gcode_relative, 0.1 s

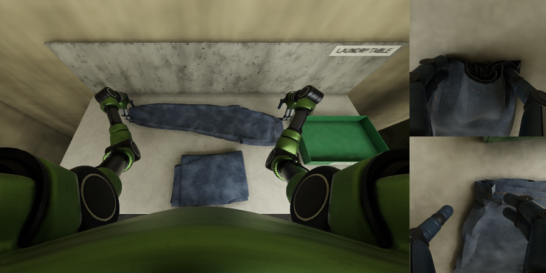R 622 -484 70, 0 0 -100, -100 -3 0, 72, tips 0 -45 146, 12 44 146, -12 44 146. L 662 496 21, 0 0 -100, 100 -4 0, 83, tips 0 47 148, 12 -52 149, -12 -54 149. Base. Head 0 63. Camera 97 -1 775, 45 0 -89, 0 -100 0

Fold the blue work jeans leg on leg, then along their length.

T1 G91 G1 X0.0 Y0.0 Z0.0 A0.0 B0.0 C0.0 S71.5
T2 G91 G1 X0.0 Y0.0 Z0.0 A0.0 B0.0 C0.0 S87.1
